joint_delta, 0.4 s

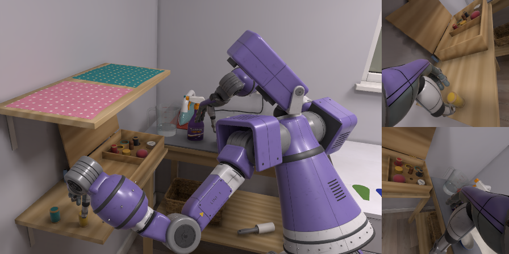R joints 138 10 -80 117 -106 104 -77, 413 76 183, 0 0 -100, 100 0 0, 96, tips 15 -12 123, 21 106 124, 4 106 125, -13 107 122. L joints 15 52 72 91 74 -99 -47, 299 624 69, 10 7 -99, -98 20 -9, 41, tips 15 -19 124, 24 -75 126, 6 -75 126, -10 -40 66. Torso joints 355. Base. Camera -486 836 676, 73 -56 -40, -58 -81 6

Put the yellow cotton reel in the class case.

L501492491505496509499501t500500500r500500500 B500500500
